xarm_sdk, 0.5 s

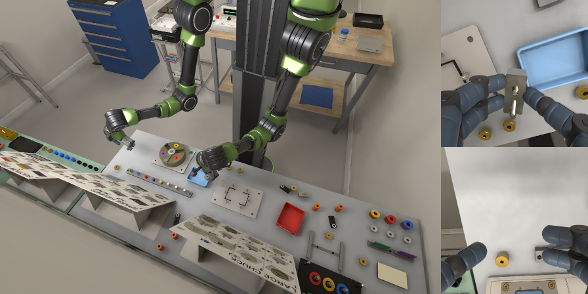R 521 -440 949, -1 0 -100, -17 98 0, 50, tips 0 -34 131, 12 33 132, -12 33 132. L 453 31 955, 0 1 -100, -29 -96 -1, 15, tips 0 16 145, 12 -15 147, -12 -15 147. Base. Camera 798 337 1808, -48 -32 -81, -50 86 -4
right.set_servo_cartesian([521.2, -440.5, 948.9, -180.0, -0.4, -170.0])
right.set_gripper_position(336)
right.move_thumb(0.0, -34.1, 130.8)
right.move_index(11.5, 33.0, 131.9)
right.move_middle(-11.5, 32.7, 131.9)
left.set_servo_cartesian([453.4, 31.0, 954.6, -179.6, 0.1, -16.8])
left.set_gripper_position(98)
left.move_thumb(0.0, 16.4, 144.8)
left.move_index(11.5, -15.3, 146.9)
left.move_middle(-11.5, -15.3, 146.6)
base.move(0.0, 0.0, 0.0)

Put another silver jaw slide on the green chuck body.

right.set_servo_cartesian([520.8, -440.8, 948.9, -180.0, -0.4, -170.0])
right.set_gripper_position(339)
right.move_thumb(0.0, -34.5, 131.0)
right.move_index(11.5, 33.3, 132.0)
right.move_middle(-11.5, 33.4, 132.0)
left.set_servo_cartesian([431.5, -93.6, 946.2, -180.0, 0.1, -36.0])
left.set_gripper_position(0)
left.move_thumb(0.0, 2.5, 139.6)
left.move_index(11.5, -2.7, 142.2)
left.move_middle(-11.5, -3.3, 141.6)
base.move(0.1, -0.1, 0.0)
